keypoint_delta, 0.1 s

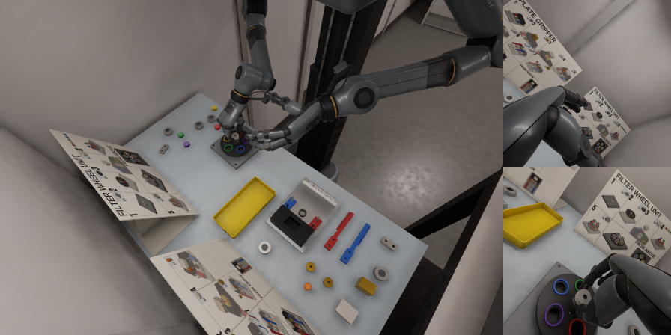R -110 686 568, -1 100 -1, -73 -1 -68, 11, tips 16 27 124, 25 63 124, 6 45 64, -14 43 57. L -5 412 393, -91 9 40, 36 -29 89, 96, tips 17 13 122, 29 -106 123, 6 -107 125, -18 -107 121. Camera 1643, -6 85 52, 100 6 0

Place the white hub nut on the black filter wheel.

R500501499492500493507501507t504514497i499490497m500500500r500500500 L500500499500501500500501500
